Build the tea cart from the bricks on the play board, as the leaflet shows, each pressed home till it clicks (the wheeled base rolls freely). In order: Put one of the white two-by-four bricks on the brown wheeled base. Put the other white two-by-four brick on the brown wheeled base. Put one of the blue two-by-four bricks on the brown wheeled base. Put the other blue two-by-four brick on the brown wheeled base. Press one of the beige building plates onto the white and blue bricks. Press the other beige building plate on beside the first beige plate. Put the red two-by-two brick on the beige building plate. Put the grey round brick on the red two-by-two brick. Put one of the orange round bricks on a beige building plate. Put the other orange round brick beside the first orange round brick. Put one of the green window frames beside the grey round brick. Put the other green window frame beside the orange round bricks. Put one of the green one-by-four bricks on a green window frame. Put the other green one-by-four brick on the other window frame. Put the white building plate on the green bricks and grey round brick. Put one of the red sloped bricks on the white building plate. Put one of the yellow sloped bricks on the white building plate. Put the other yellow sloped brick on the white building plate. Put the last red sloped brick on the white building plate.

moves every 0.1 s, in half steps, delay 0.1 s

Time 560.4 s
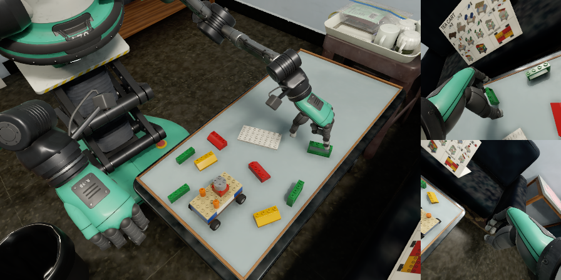C549 R459609304500600500577500436009t515535624i523559626m506559625r490540566l479539560e357580311 L559649379500600500413500549053t515500625i515407627m506456574r491460566l479461559e498608467

L533516517502488499500t501479500i500513501m500500497r500500498l500499498e506496494
L515510508t502465497i501529500r500500497l500500497e506494500
Lt500507500i500489498m500500501r500500501l500500501
L498500501499500498500i499481497r500500502
Lt499502501i499495498l500500502
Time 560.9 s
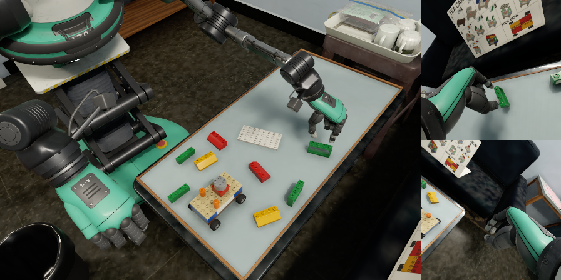C549 R459609304500600500577500436009t515535624i523559626m506559625r490540566l479539560e357580311 L568652384500600500408500539019t516476624i516428629m506456572r490460564l479461558e499608465

Lt499486499i499516499
L499498498t500489499i500514498
Lt500504499i500499498
Lt500514500i500489499
Lt500502500i500498500
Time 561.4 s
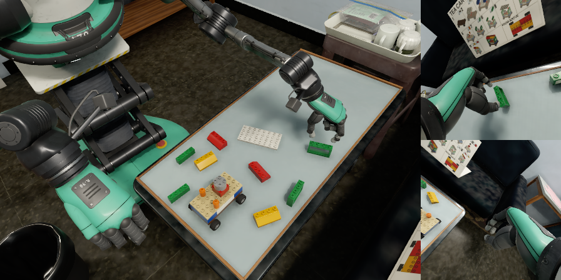C549 R459609304500600500577500436009t515535624i523559626m506559625r490540566l479539560e357580311 L568652383500600500408500539028t515483625i515423626m506456575r490460566l479461560e499608466

Lt500503500i500497500
Lt500506500i500494500
Lt500514500i500486500
Lt500515500i500486500
Lt500510499
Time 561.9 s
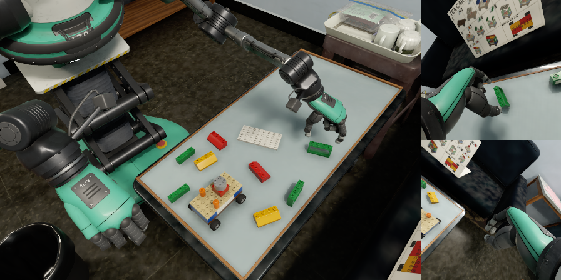C549 R459609304500600500577500436009t515535624i523559626m506559625r490540566l479539560e357580311 L568652383500600500408500539047t515495625i515411626m506456575r490460566l479461560e499608465

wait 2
Lt500497500i500504500
Lt500495500
Lt500497500i500501500
Lt501487501i501511501m500500498r500500498l500500499
Lt500498500i500501500m500500499r500500499l501500500
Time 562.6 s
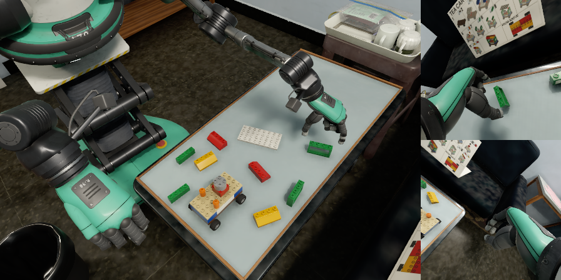C549 R459609304500600500577500436009t515535624i523559626m506559625r490540566l479539560e357580311 L568652383500600500408500539055t515501624i515405626m506456575r490460566l479461560e499608465

Lt500490501i500508501m500500498r500500498l501500499
Lt500506499i500495499m500500501r500500501l500500501
hold
hold
L503524501
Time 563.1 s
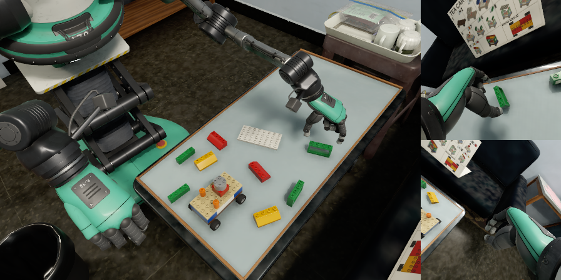C549 R459609304500600500577500436009t515535624i523559626m506559625r490540566l479539560e357580311 L568652383500600500408500539050t515497625i515408626m506456574r490460566l478461560e499608465

L503550501
L502558499
L502548499
L501534497
L500520500t500496500i500502500
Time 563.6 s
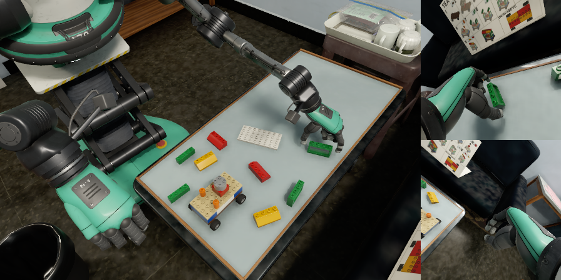C549 R459609304500600500577500436009t515535624i523559626m506559625r490540566l479539560e357580311 L568663383500600500408500539054t515500624i515406626m506456574r490460566l478461560e497610464

L500510500t500493500i500505500
Li500507500
Lt500494500i500510500
L500496500t500494500i500506500
L500498500t500494500i500504500
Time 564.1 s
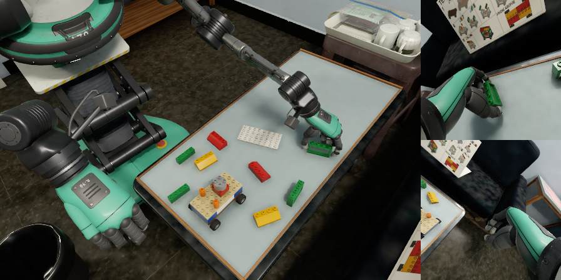C549 R459609304500600500577500436009t515535624i523559626m506559625r490540566l479539560e357580311 L568666383500600500408500539043t515493624i515414626m506456574r490460566l478461560e497610463

Lt500496500i500503500
L498500501t500490500i500511499m500500498r500500498l501499498
L498496501t501482499i502519498m500500497r500500497
L498488501t501480498i502521497m500500497l501500497
L501478502t501478497i502522497m500500497r500500497l501500497
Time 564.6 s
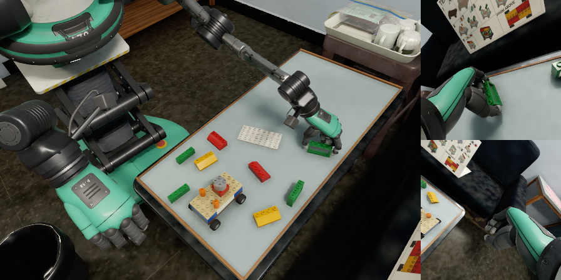C549 R459609304500600500577500436009t515535624i523559626m506559625r490540566l479539560e357580311 L568666383500600500408500539039t515491624i515417625m506456572r490460564l479460558e497610463

L503466501m500500497r500500497
L503460501m500500497r500500497l500500498
L502472499m500500497r500500497l500500498
L500490500
Lt502479498m500500497r500499497l500499498
